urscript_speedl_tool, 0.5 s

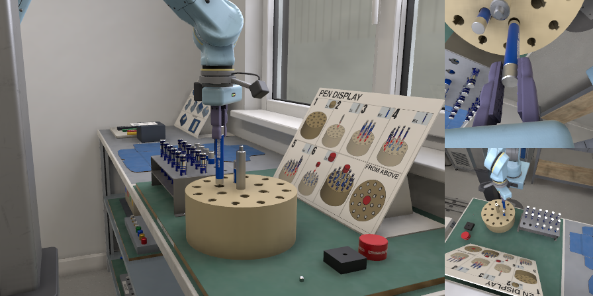R -9 132 799, 0 100 0, -39 0 -92, 15. Camera 350, 0 20 98, 100 0 0

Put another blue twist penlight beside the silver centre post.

speedl(in_tool([0.000, 0.002, 0.017, 0.00, 0.00, 0.00]), a=5)
rq_move(219)
